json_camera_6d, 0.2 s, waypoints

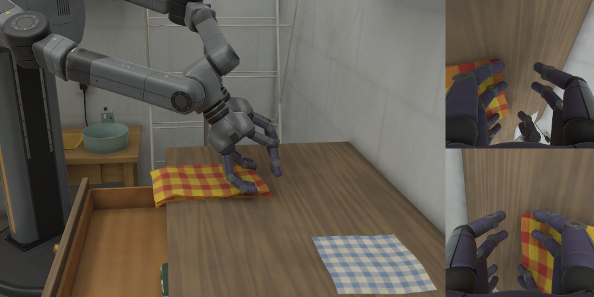R 96 69 1132, 58 80 18, -81 58 1, 51, tips 22 -35 176, 22 35 176, -22 34 176, -22 -35 176. L 103 15 1270, 59 76 28, 80 -59 -8, 53, tips 22 35 176, 22 -37 176, -22 -35 176, -22 35 176. Camera 1314, 1 -93 -38
{"right": {"position": [0.096, 0.069, 1.132], "rotation": [0.097, 0.148, -0.984, -0.812, 0.584, 0.007], "gripper": 0.051, "thumb": [0.022, -0.035, 0.176], "index": [0.022, 0.035, 0.176], "middle": [-0.022, 0.034, 0.176], "ring": [-0.022, -0.035, 0.176]}, "left": {"position": [0.103, 0.015, 1.270], "rotation": [-0.103, -0.269, 0.958, 0.800, -0.594, -0.081], "gripper": 0.053, "thumb": [0.022, 0.035, 0.176], "index": [0.022, -0.037, 0.176], "middle": [-0.022, -0.035, 0.176], "ring": [-0.022, 0.035, 0.176]}}

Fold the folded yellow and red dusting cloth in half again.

{"right": {"position": [0.099, 0.075, 1.130], "rotation": [0.087, 0.143, -0.986, -0.810, 0.586, 0.013], "gripper": 0.051, "thumb": [0.022, -0.035, 0.176], "index": [0.022, 0.036, 0.176], "middle": [-0.022, 0.040, 0.177], "ring": [-0.022, -0.035, 0.176]}, "left": {"position": [0.109, 0.021, 1.270], "rotation": [-0.094, -0.264, 0.960, 0.797, -0.597, -0.087], "gripper": 0.057, "thumb": [0.022, 0.036, 0.176], "index": [0.022, -0.041, 0.177], "middle": [-0.022, -0.035, 0.176], "ring": [-0.022, 0.035, 0.176]}}
